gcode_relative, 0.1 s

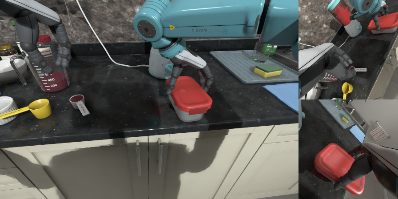R 600 -164 976, 0 -2 -100, 7 -100 2, 94, tips 15 -9 124, 22 101 126, 4 100 125. L 540 150 1095, 0 0 -100, -91 43 0, 21, tips 15 -29 124, 21 -65 126, 4 -65 125. Camera 226 -9 1221, 80 -9 -59, -11 -99 0

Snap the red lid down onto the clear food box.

T1 G91 G1 X0.1 Y0.0 Z-1.8 A0.0 B0.0 C0.0 S79.2
T2 G91 G1 X0.0 Y0.0 Z0.0 A0.0 B0.0 C0.0 S21.4
